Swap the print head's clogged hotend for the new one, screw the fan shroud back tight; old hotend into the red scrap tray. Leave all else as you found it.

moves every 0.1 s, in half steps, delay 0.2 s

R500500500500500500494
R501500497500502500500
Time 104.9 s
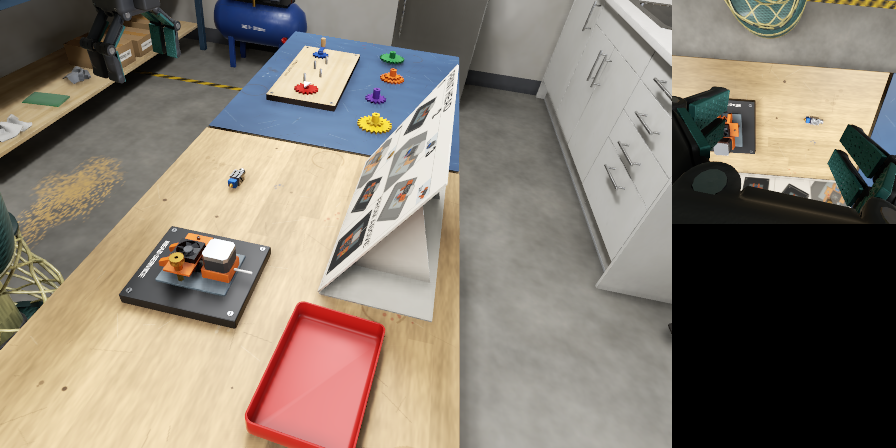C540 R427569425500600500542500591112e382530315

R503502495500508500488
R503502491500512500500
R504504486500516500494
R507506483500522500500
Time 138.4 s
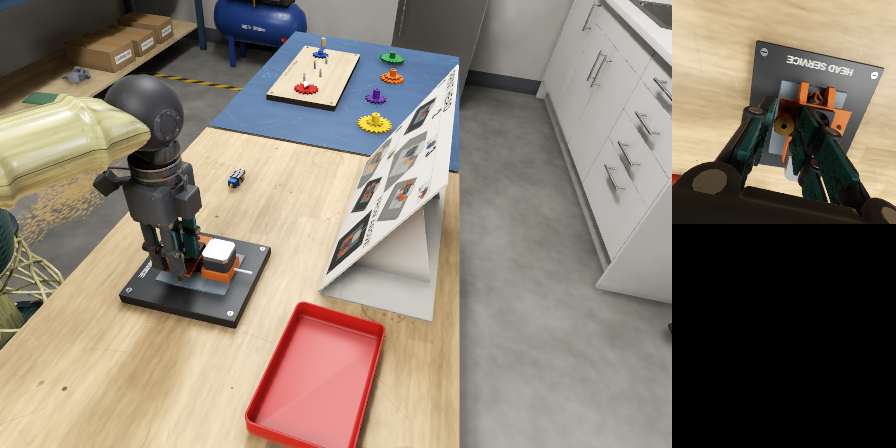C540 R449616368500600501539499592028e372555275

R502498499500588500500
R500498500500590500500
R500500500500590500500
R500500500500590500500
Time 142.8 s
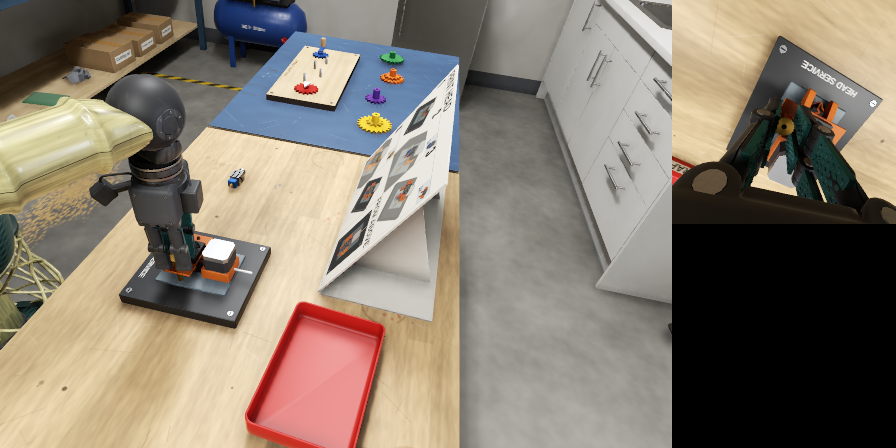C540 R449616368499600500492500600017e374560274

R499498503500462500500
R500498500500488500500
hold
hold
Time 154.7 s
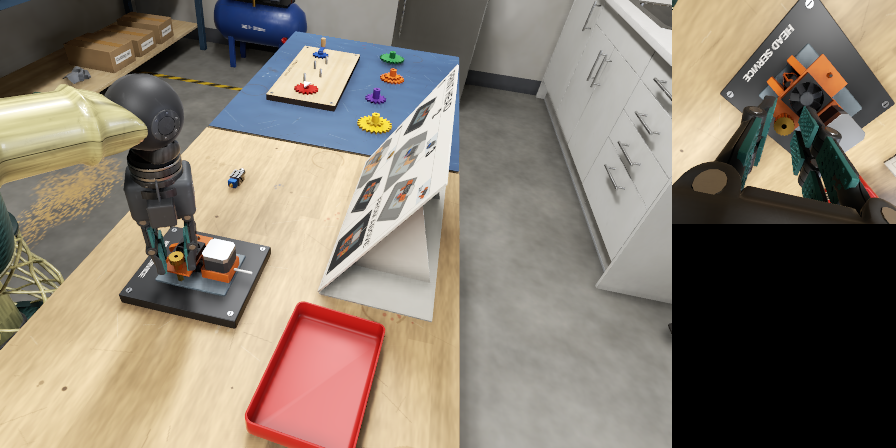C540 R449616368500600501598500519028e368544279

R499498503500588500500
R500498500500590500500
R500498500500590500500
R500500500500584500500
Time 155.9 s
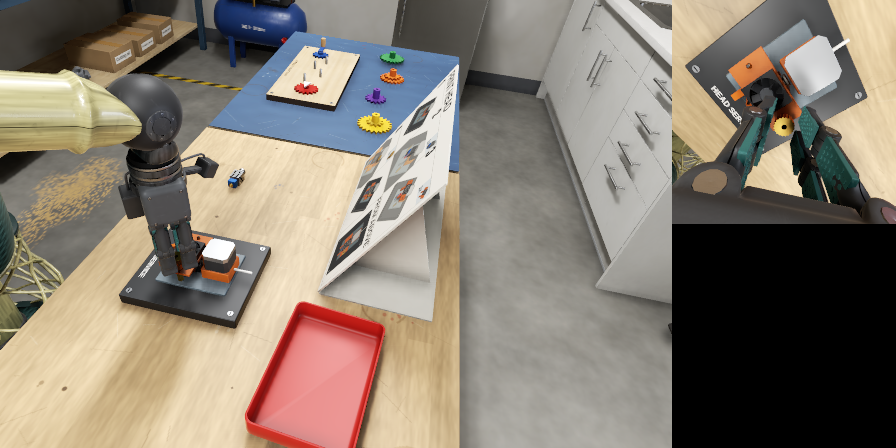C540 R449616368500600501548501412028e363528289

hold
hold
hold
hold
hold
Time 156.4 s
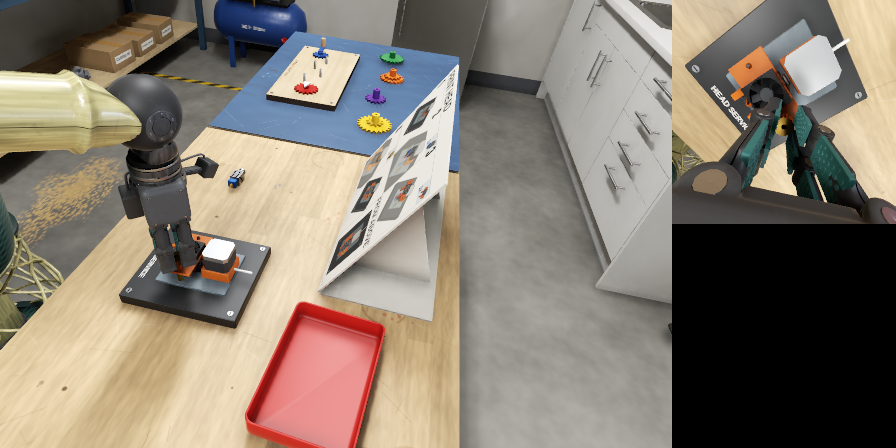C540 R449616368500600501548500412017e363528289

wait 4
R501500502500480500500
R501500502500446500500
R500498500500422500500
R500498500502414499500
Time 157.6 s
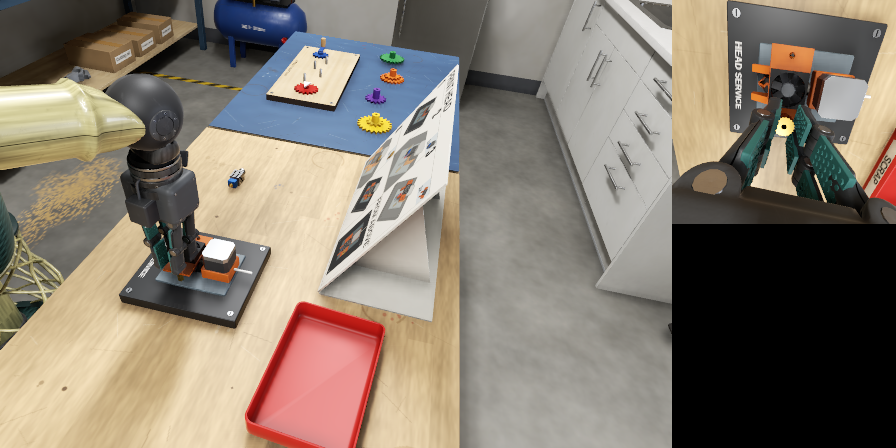C540 R449616368500600501596500470017e366537283

R500498500500414500500
R500498500500414500500
R500498500502414499500
R500498500502414499500
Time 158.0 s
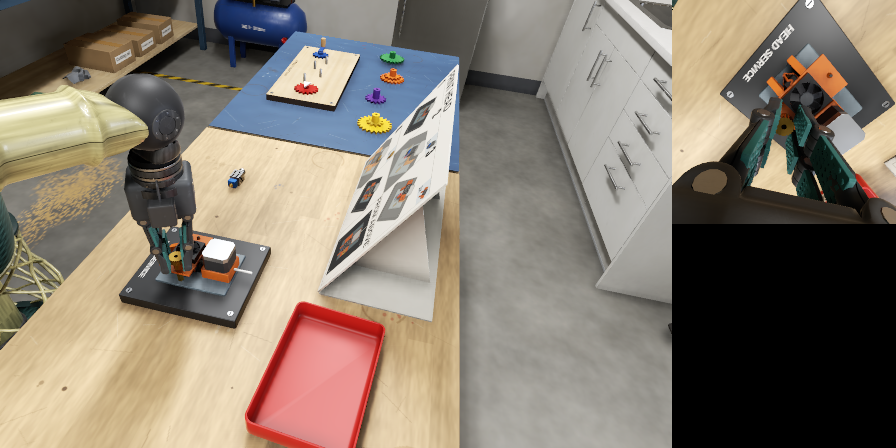C540 R449616368499600501593500536017e369546279

R500498500500414500500
R500498500500414500500
R500498500502414499500
R500498500502414499500
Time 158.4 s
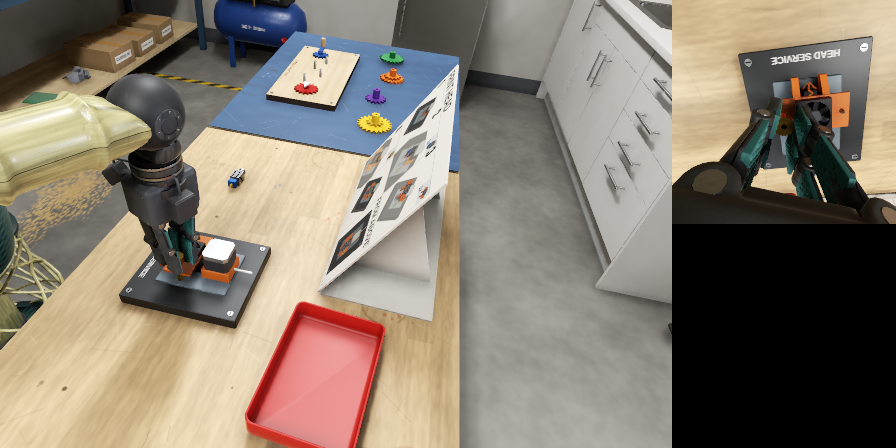C540 R449616368499600500552500586017e372554276

R500498500500414500500
R500498500499414498500
R498498501501416497500
R498498501500434500500
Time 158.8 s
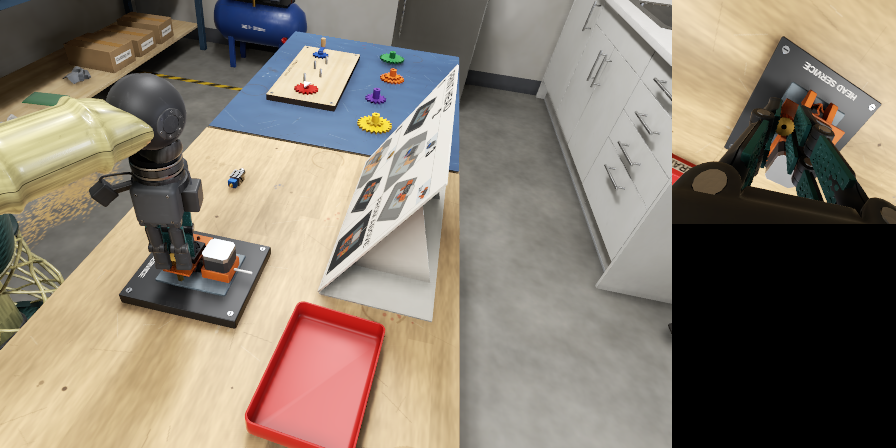C540 R449616368499600500488500599017e374560274

R500498500500468500500
hold
hold
R500496500500500500500
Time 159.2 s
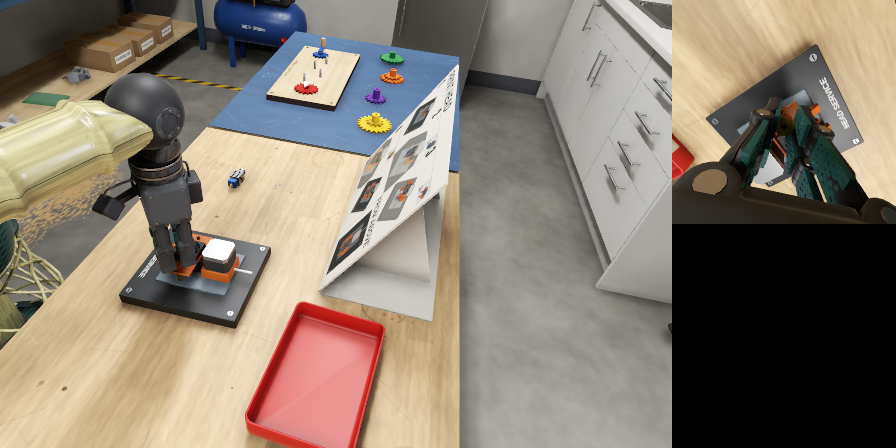C540 R449616368500600500452500588017e375564273

hold
hold
hold
R500494500
hold
R500500500
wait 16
R500500500500500500515
R500500500500500500511
hold
hold
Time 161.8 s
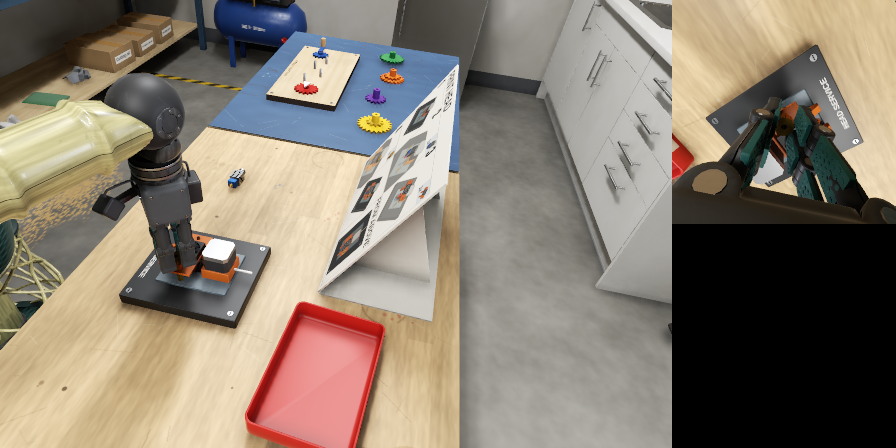C540 R449616368499600500452500587025e375564273

hold
R501500502500508500500
R501500502500542500500
R498498501500576500500
R498498501500588500500
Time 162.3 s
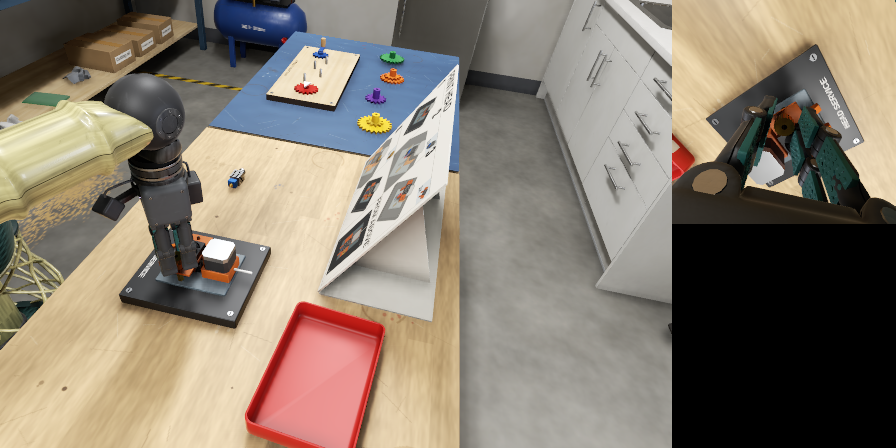C540 R449616368499600500454500589028e375564273

R500498500500590500500
R501498502500590500500
R500500500500588500500
R500500500500588500500
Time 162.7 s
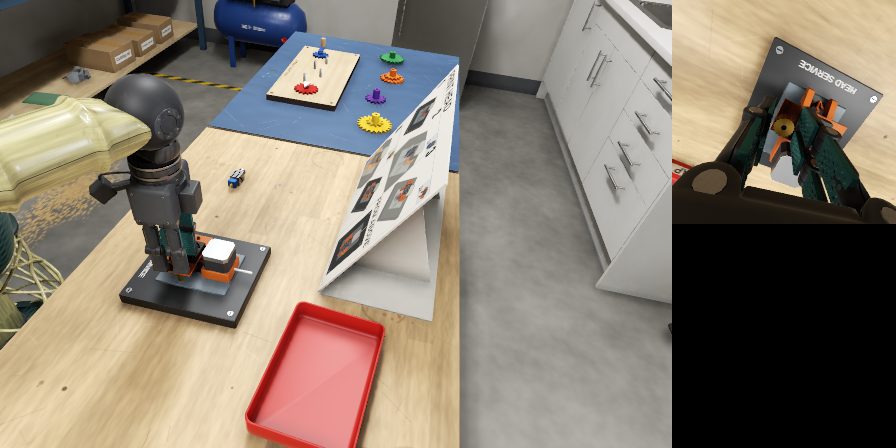C540 R449616368500600500515500599028e373558275

R500500500501590502500
R500498500500590500500
R500498500500590500500
R498498501502590499500
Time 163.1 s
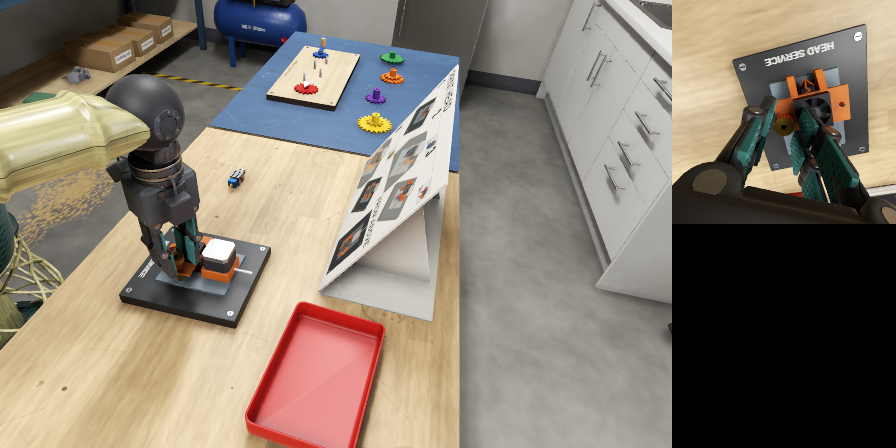C540 R449616368499600501574500567028e371551277

R500498500500590500500
R501500502500588500500
R501500502500588500500
R500498500500590500500
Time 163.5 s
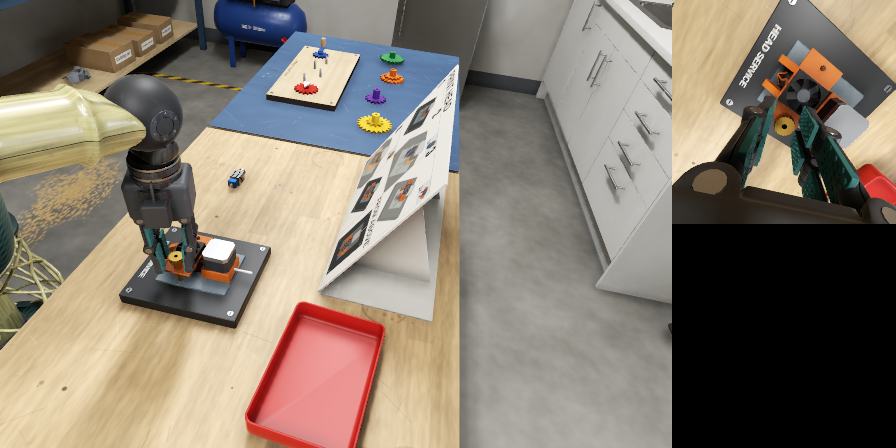C540 R449616368500600501600500504028e368542280

R500498500500590500500
R498498501500590500500
R498500501500586500500
R500500500500554500500
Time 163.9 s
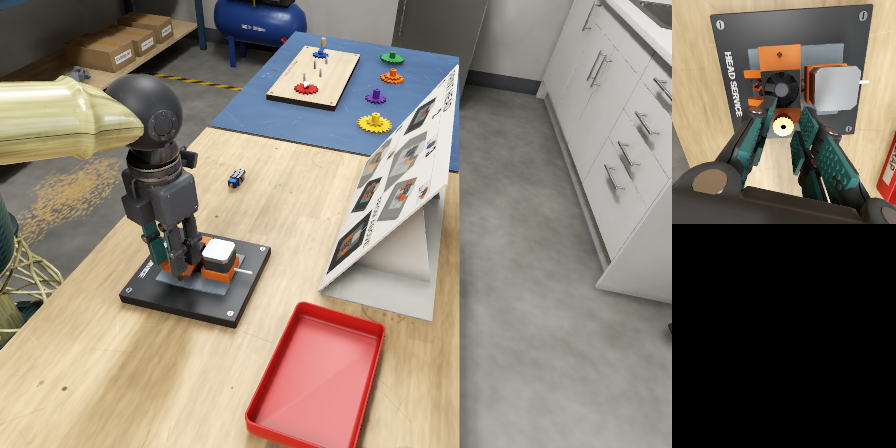C540 R449616368500600501580500440028e365533285

R501498502500518500500
R500498500500502500500
R500500500
R500500500
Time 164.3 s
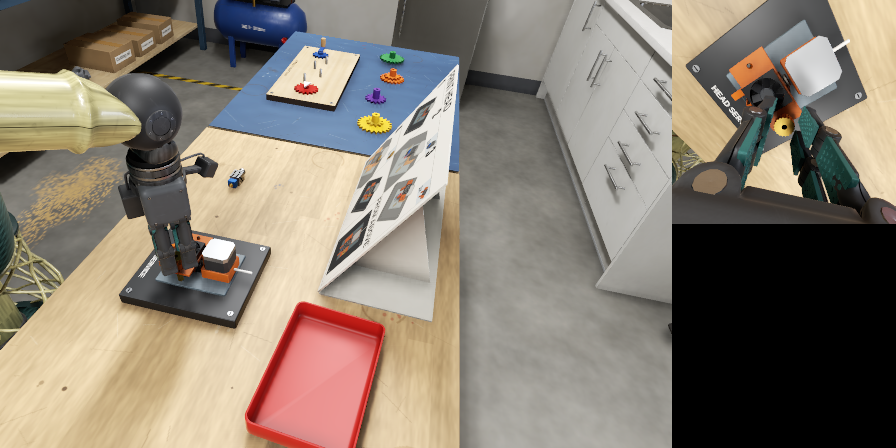C540 R449616368501600501548500413028e363528289

hold
hold
R500498500500500500472
hold
R500500500
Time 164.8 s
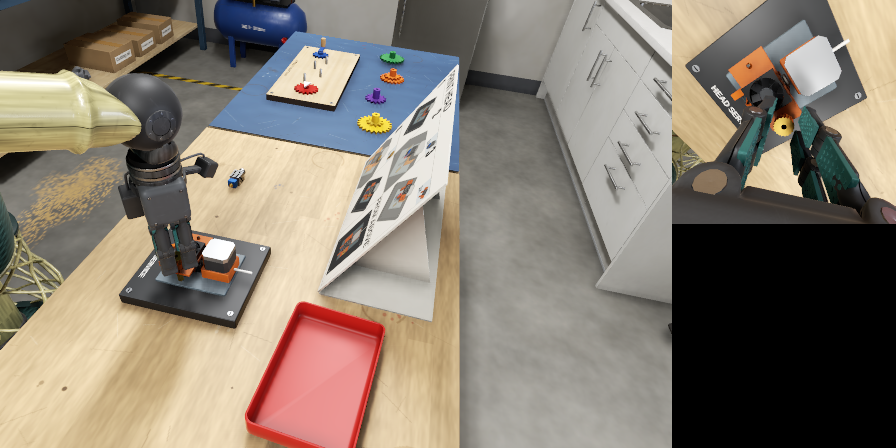C540 R449616368501600501549500413028e363528289

hold
hold
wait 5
R500500500500484500500
R500500500500450500500
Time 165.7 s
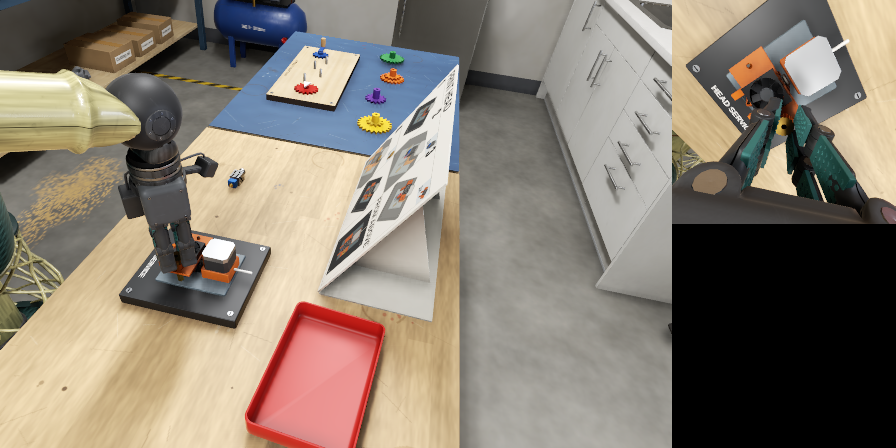C540 R449616368501600501549501413017e363528289

R500500500500424500500
R500500500500414500500
R500500500500414500500
R500500500500414500500
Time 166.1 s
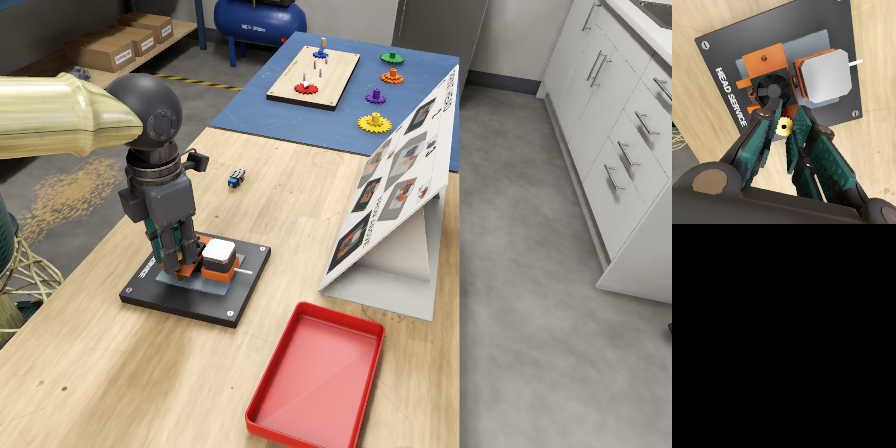C540 R449616368500600501575500434017e364533286

R500500500500414500500
R500500500502414499500
R500500500502414499500
R500500500500414500500
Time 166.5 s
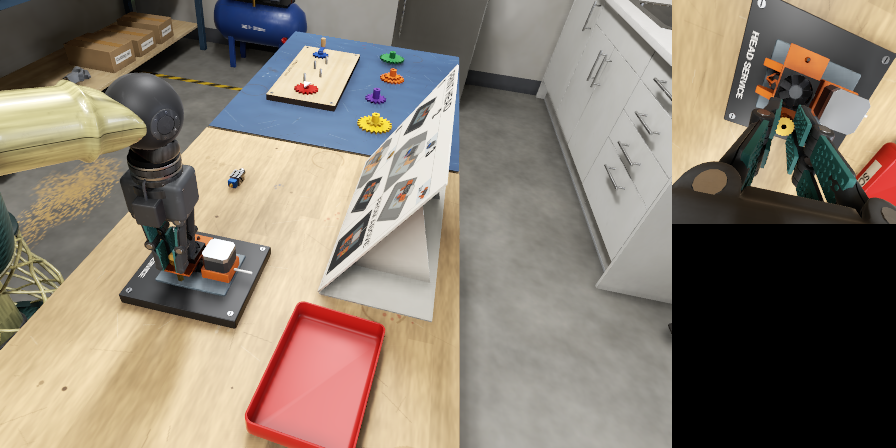C540 R449616368500600501600500494017e368542281

R498500501500414500500
R498500501502416499500
R498500501500416500500
R500500500500414500500
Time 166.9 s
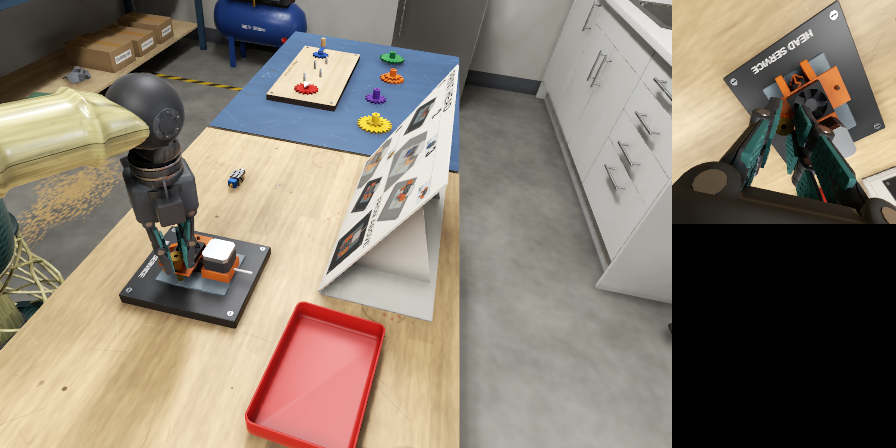C540 R449616368499600501582500557017e371550277

R500498500502414499500
R500498500502414499500
R500498500500414500500
R501500502500414500500
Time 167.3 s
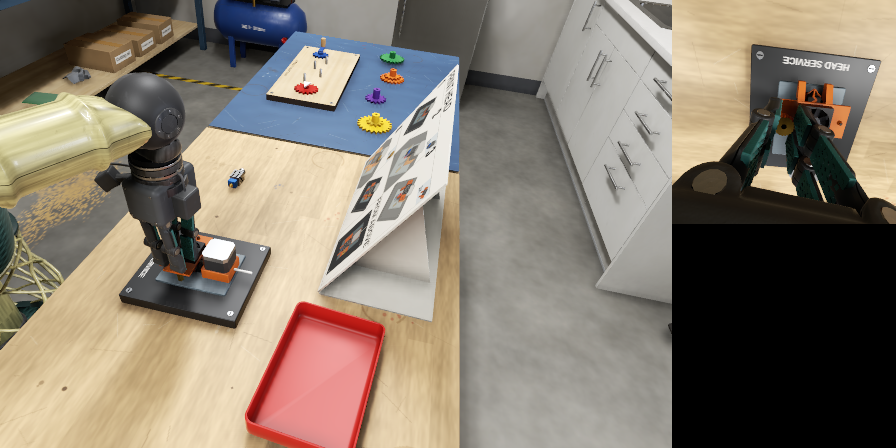C540 R449616368499600500531500595017e373557275

R501500502502414499500
R501500502502430499500
R500500500500466500500
hold
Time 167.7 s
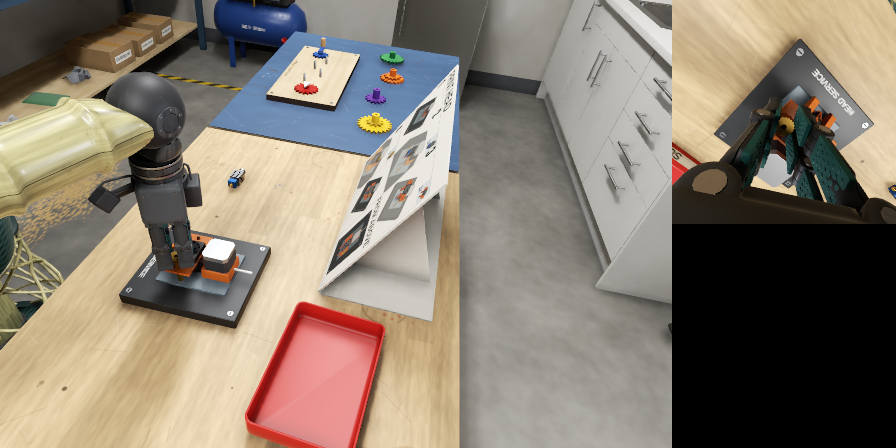C540 R449616368499600500465500594017e375563274

hold
R500498500
R500496500
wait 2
R500500500500500500514
R500500500500500500511
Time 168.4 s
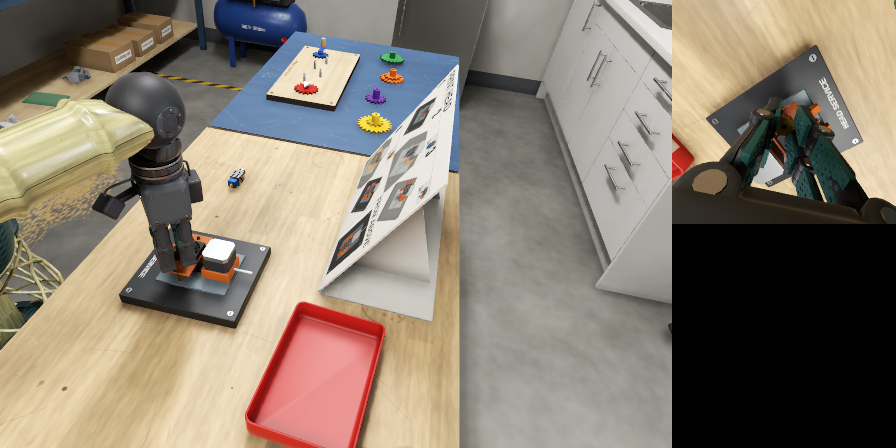C540 R449616368499600500452500588017e376564273

hold
hold
hold
hold
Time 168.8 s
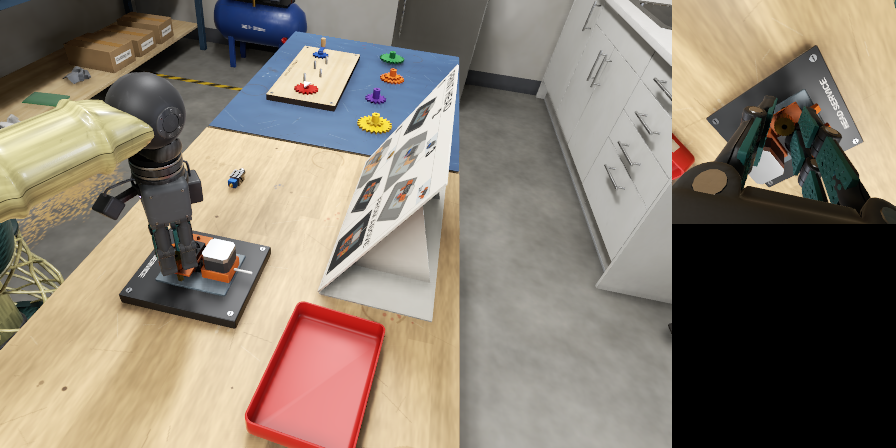C540 R449616368499600500452500588028e376564273

hold
R499500503500514500500
R499500503500550500500
R500498500500578500500
R500498500500588500500
R500500500500590500500
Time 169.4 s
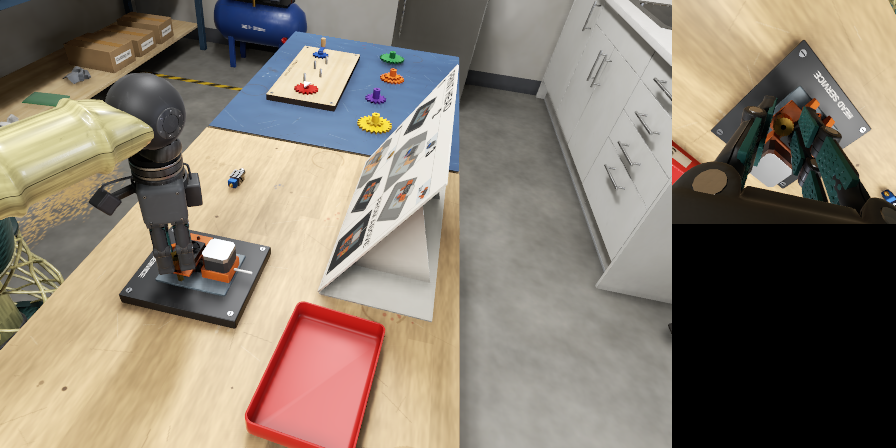C540 R449616368499600500475500597028e375563274

R500498500500590500500
R500498500501590502500
R500498500500590500500
R500500500500590500500
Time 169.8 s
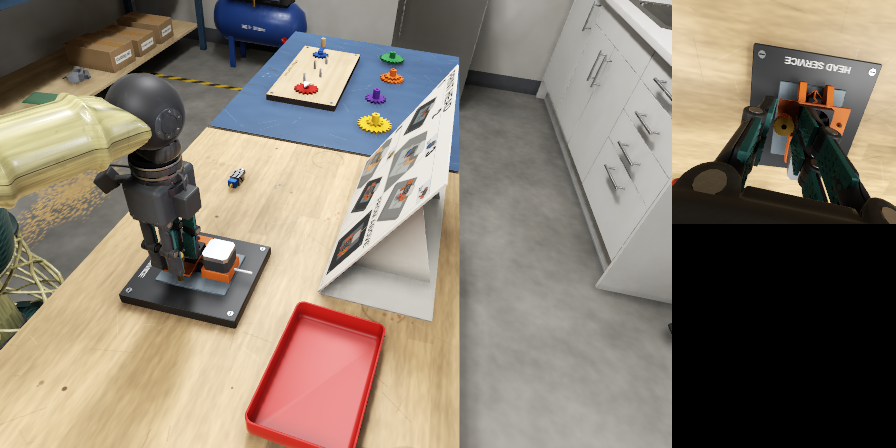C540 R449616368499600501543500590028e373556275

R501500502500588500500
R500500500500588500500
R500500500500590500500
R498498501500590500500
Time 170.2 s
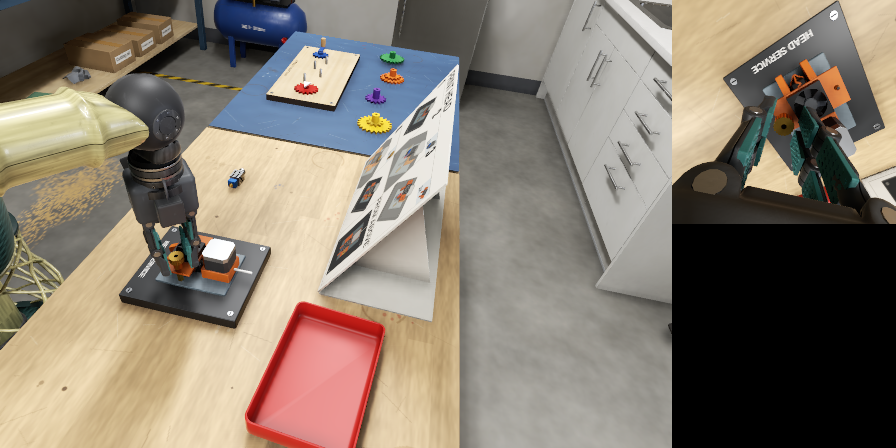C540 R449616368499600501590500543028e370548278

R499498503500590500500
R501500502500590500500
R500500500500588500500
R500498500500588500500
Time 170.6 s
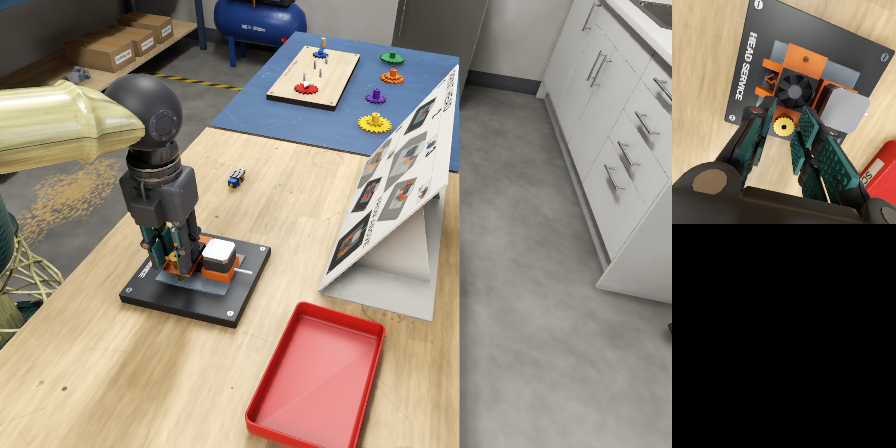C540 R449616368500600501597500475028e367540281

R500498500500590500500
R498498501500582500500
R500500500500548500500
R500500500
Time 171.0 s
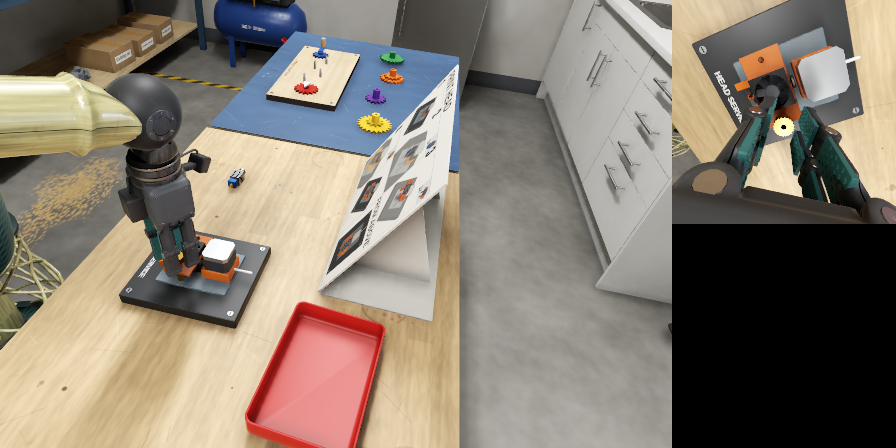C540 R449616368501600501559500419028e364531287

hold
hold
hold
hold
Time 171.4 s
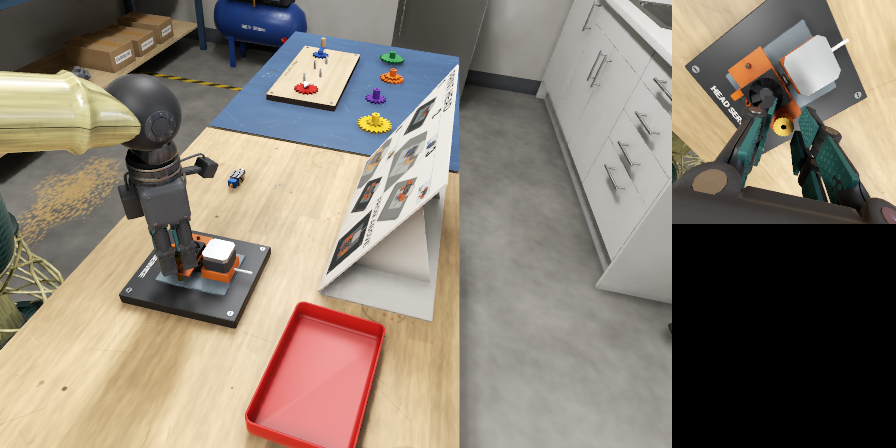C540 R449616368501600501548501412028e363528289

R500500500500500500472
hold
hold
hold
hold
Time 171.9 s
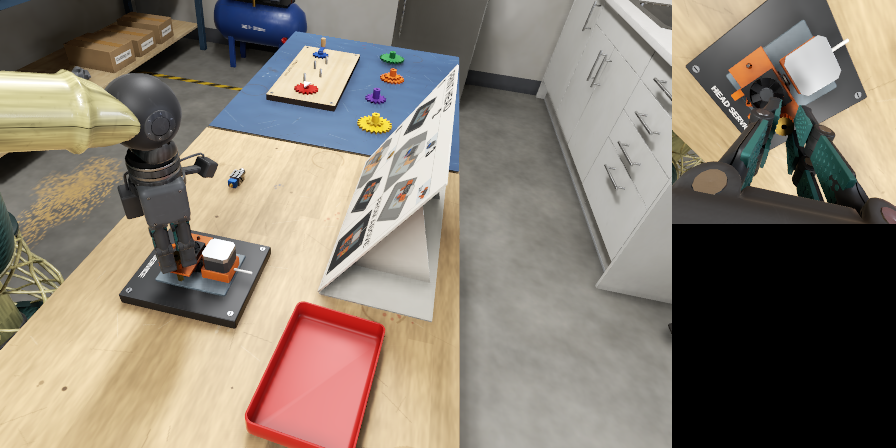C540 R449616368501600501548501412018e363528289

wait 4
R500500500500492500500
R501500502500460500500
R500500500500428500500
R500500500500416500500
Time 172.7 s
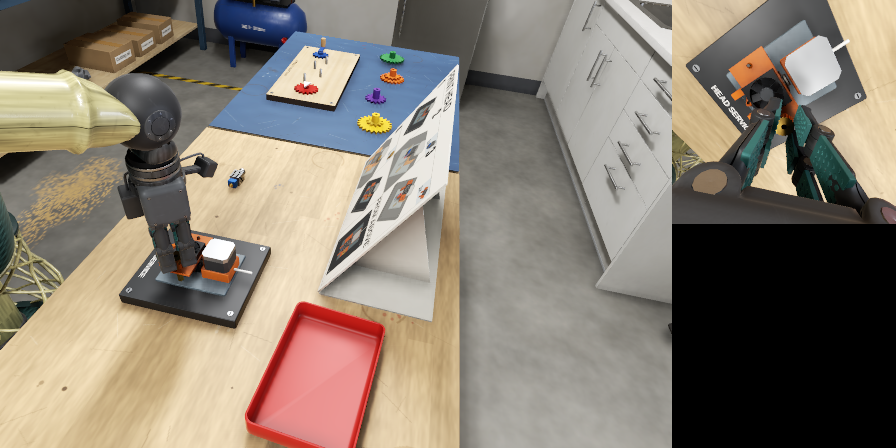C540 R449616368501600501550501413017e363528289

R500500500500414500500
R501500502502414499500
R500498500502414499500
R500498500502414499500
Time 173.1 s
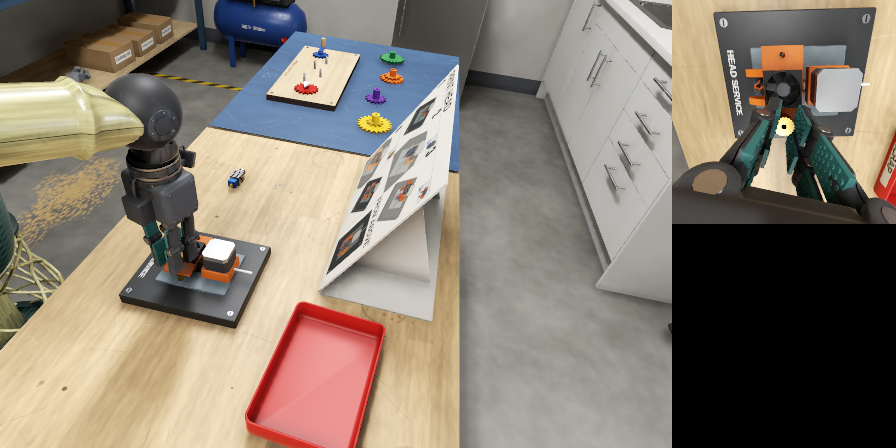C540 R449616368500600501590500457017e366537283

R500498500502414499500
R500498500502414499500
R500498500500414500500
R500498500500414500500
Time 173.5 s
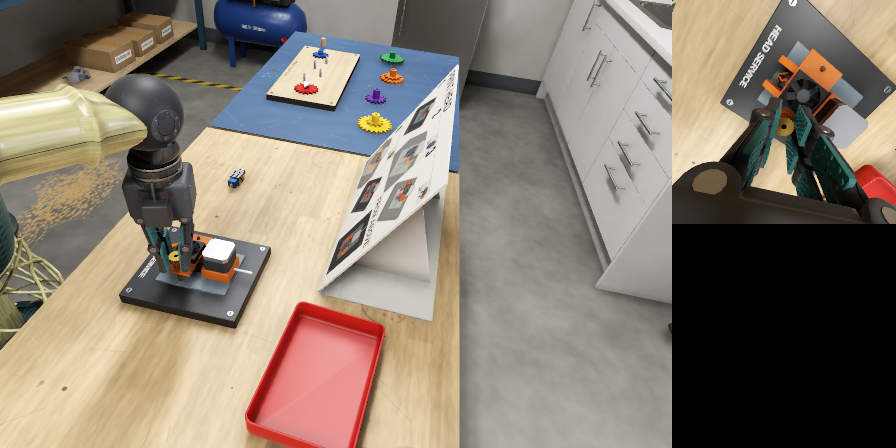C540 R449616368499600501598500522017e369546279

R500498500502414499500
R500498500502414499500
R500498500500416500500
R500498500502414499500
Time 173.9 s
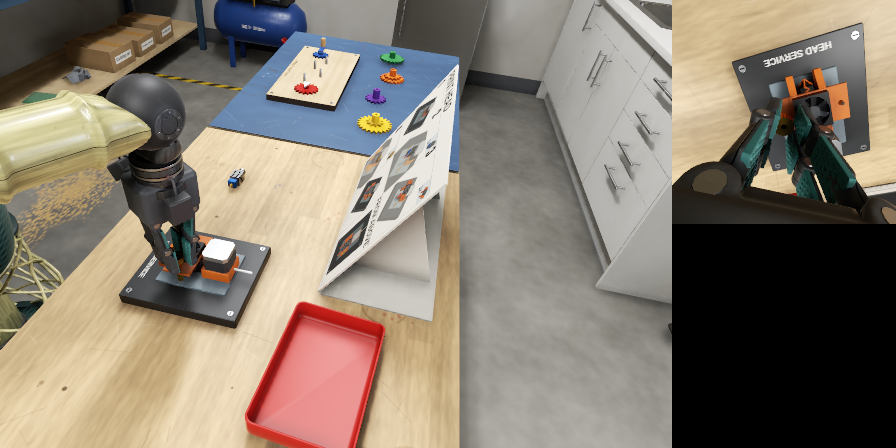C540 R449616368499600501564500577017e372553276

R500498500502414499500
R500498500499414498500
R498500501499414498500
R501502502500424500500
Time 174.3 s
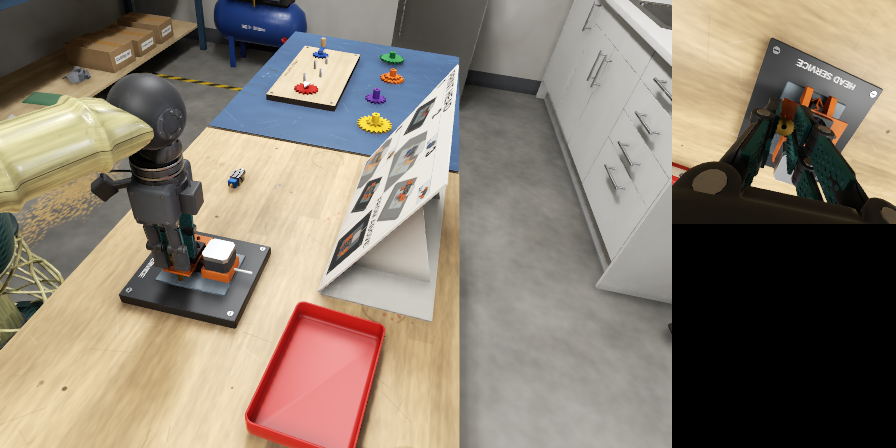C540 R449616368499600500503500600017e374560274

R501502502500454500500
hold
hold
hold
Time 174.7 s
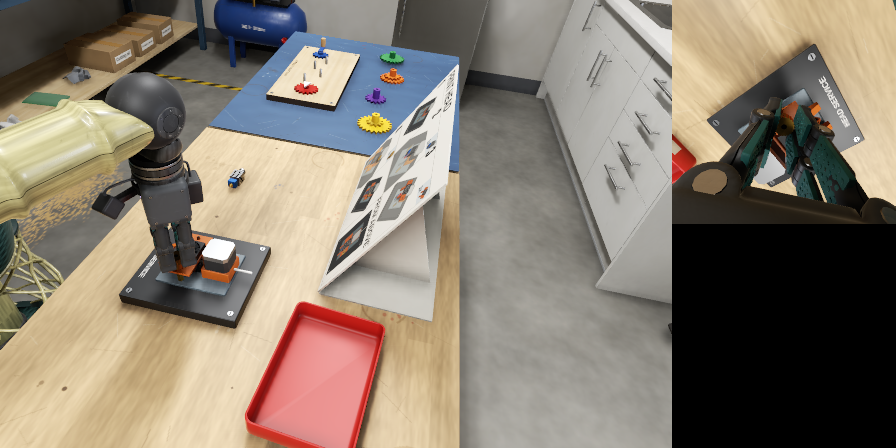C540 R449616368499600500452500588017e376565273

R500498500
R501496502
hold
hold
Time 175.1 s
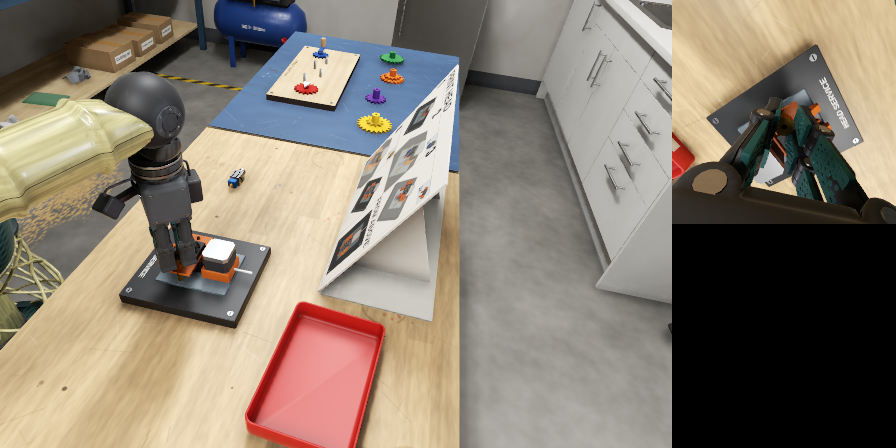C540 R449616368499600500452500588017e376565273

hold
hold
R500498500
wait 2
R501498502
R501496502
R500496500
R500500500
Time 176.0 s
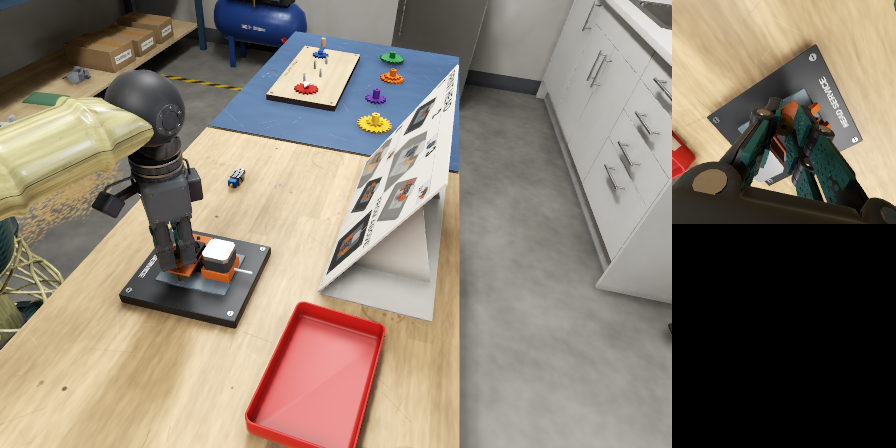C540 R449615368499600500452500588017e376564274

hold
hold
hold
hold
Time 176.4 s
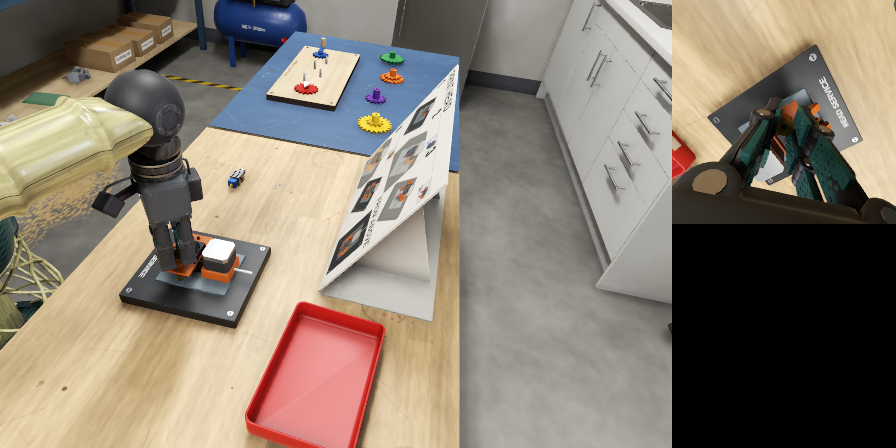C540 R449615368499600500452500588017e376564273

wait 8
R500496500
hold
hold
hold
hold
hold
hold
R500496500
R500494500
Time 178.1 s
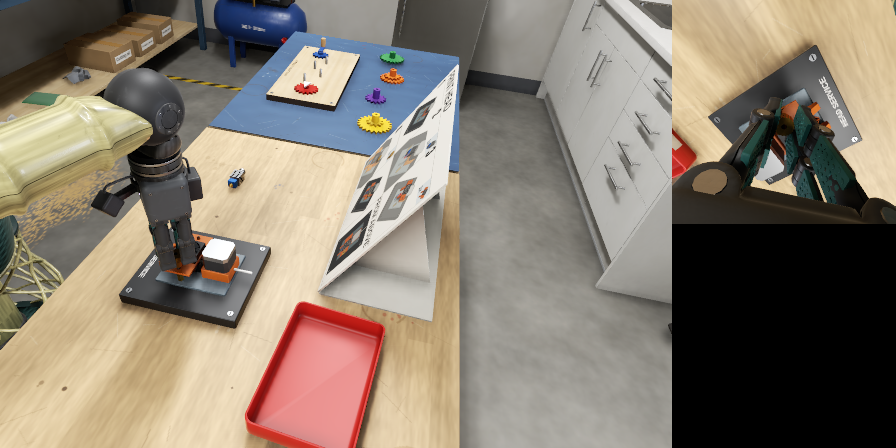C540 R449615368499600500452500588017e375564273

R500490500
R499488503
R499486503500504500500
R500484500500508500500
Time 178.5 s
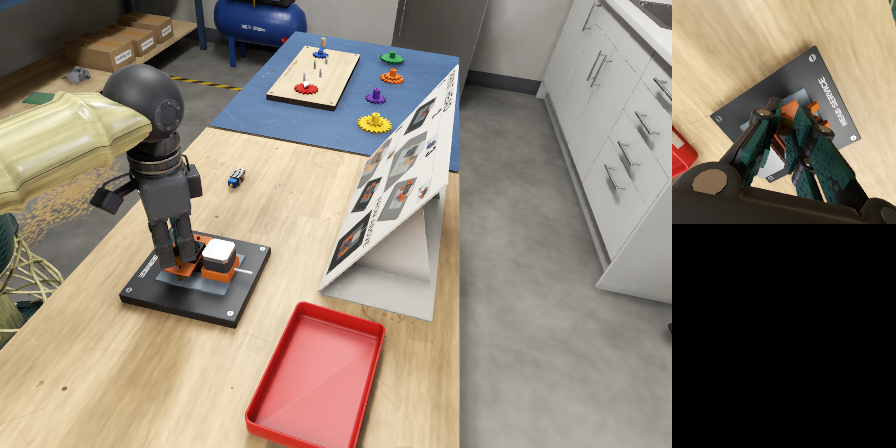C540 R449613368499600500452500588017e375563274

R499482498500518500500
R498482494500528500500
R496486489500534500500
R496492482500536500500
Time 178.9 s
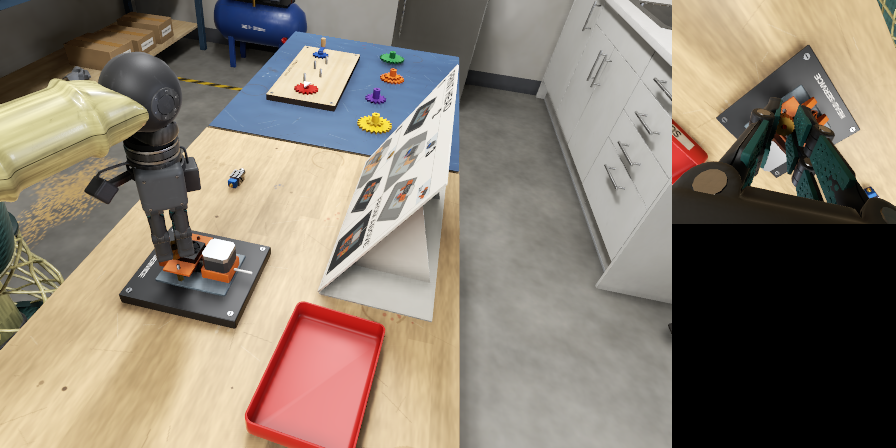C540 R449610368500600500461500592017e375561274

R497498478500536500500
R497502478500536500500
R497504478500538500500
R495502479500538500500
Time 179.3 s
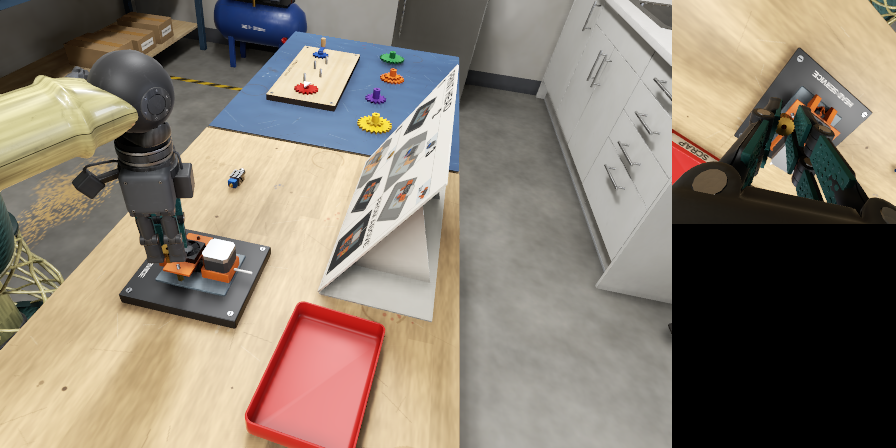C540 R448609364500600500488500599017e371558272

R495502479500536500500
R496502480500536500500
R497502478498536501500
R497502478498536501500
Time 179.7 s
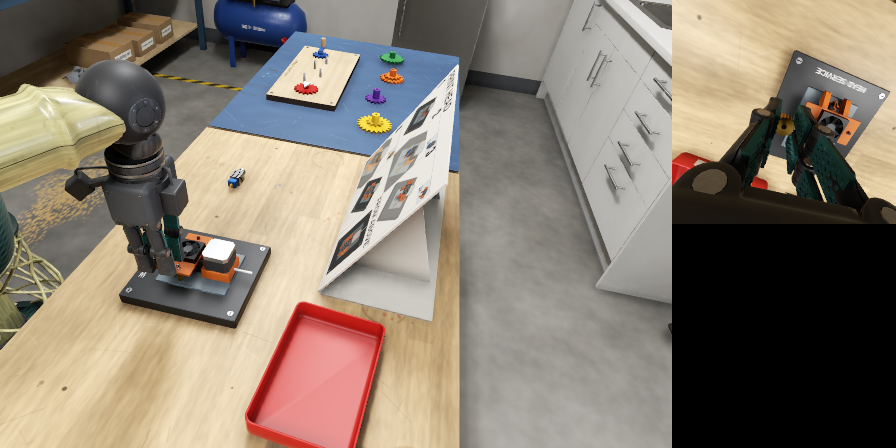C540 R447609359500600500517500599017e367556270

R495502479500536500500
R495502479500536500500
R495504479500536500500
R496508480500536500500
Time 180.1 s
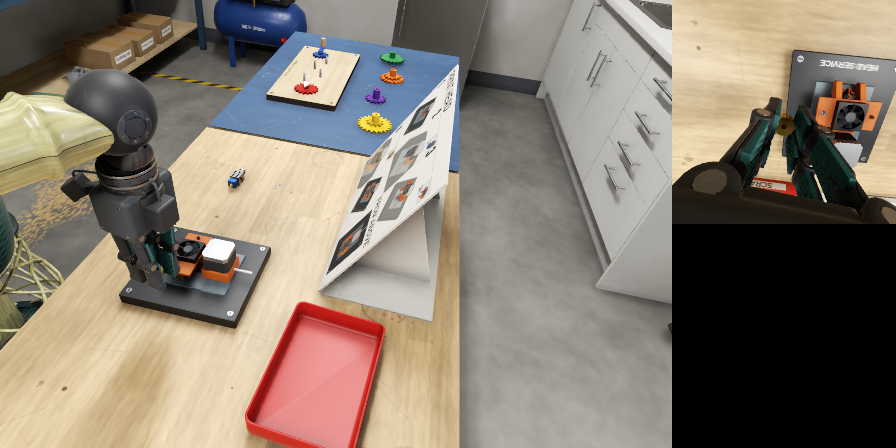C540 R446610354500600500543500590017e363554267

R496510482500536500500
R496512482500536500500
R497514484500536500500
R497516486500536500500
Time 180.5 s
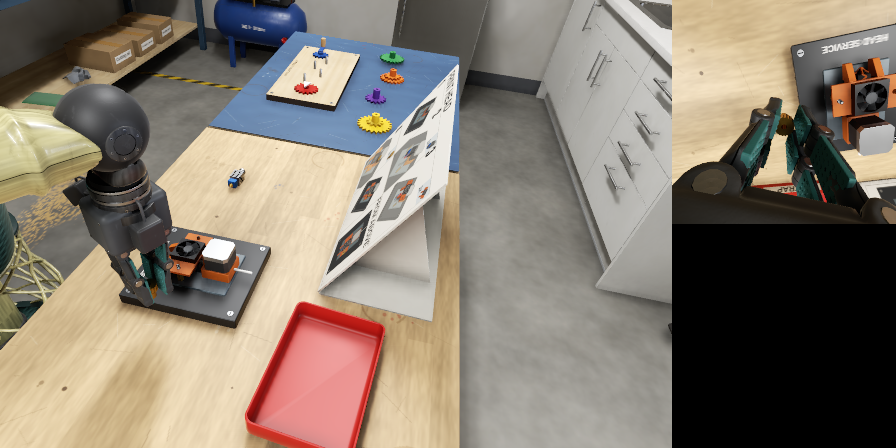C540 R445612350500600500567500575017e360553265

R499518490500536500500
R498520494500536500500e497502497
R499522496500536500500e499502498
R499522498499536498500e500500500
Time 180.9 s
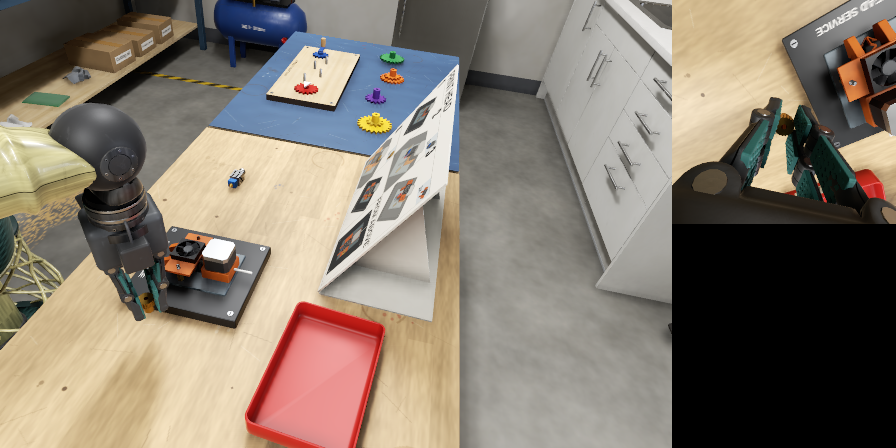C540 R444616347500600500585500553017e357552264

R500522500499536498500
R500522500500536500500
R502522499500536500500
R503520501500532500500
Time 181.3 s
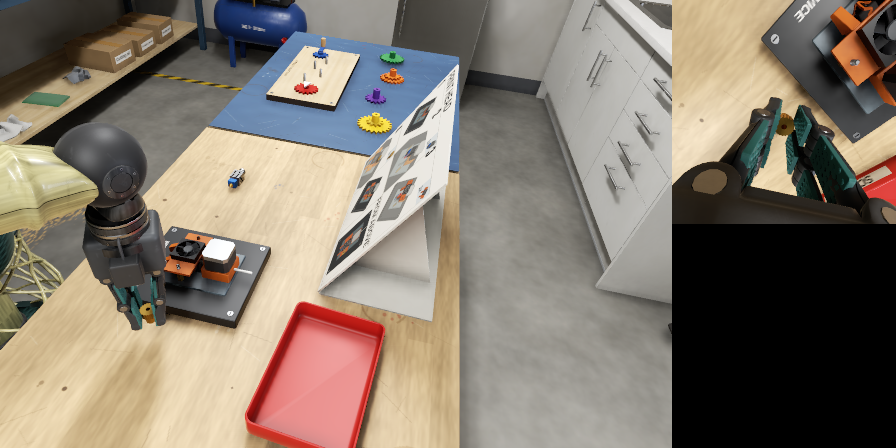C540 R444621346500600500596500527017e357552264

R501516502500528500500
R500514500500522500500
R500512500500512500500
R500510500
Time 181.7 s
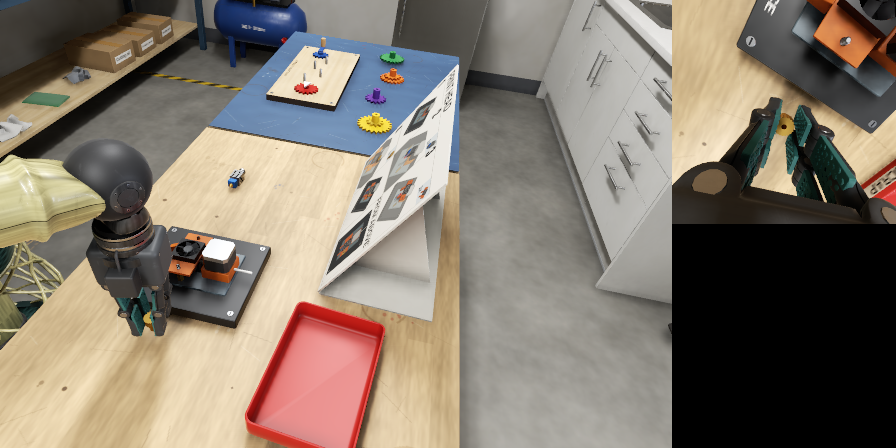C540 R445625346500600500600500504017e358551265

R499508503
R499506503
hold
R500500500
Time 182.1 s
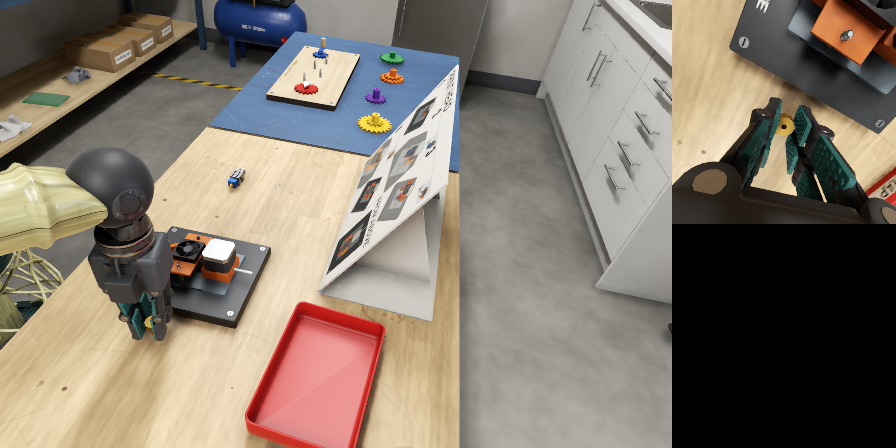C540 R445628346500600500600500501017e358551265

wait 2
R500500500
hold
R500502500
hold
R498502501
hold
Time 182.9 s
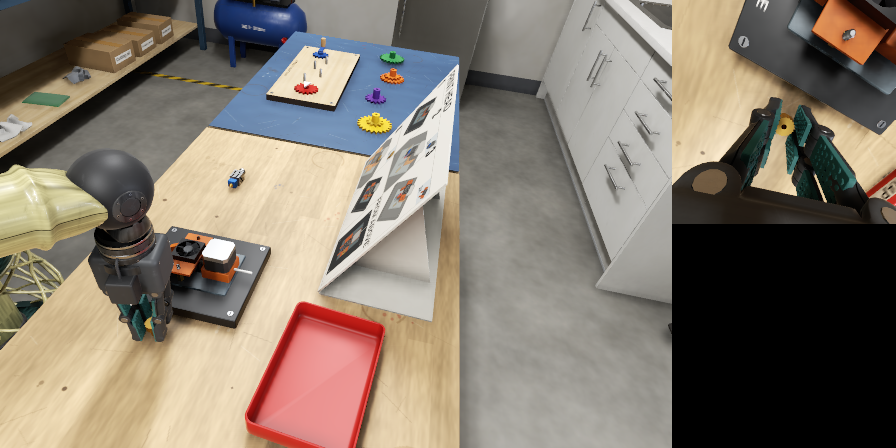C540 R445628346500600500600500501017e358552264

hold
R500502500
hold
hold
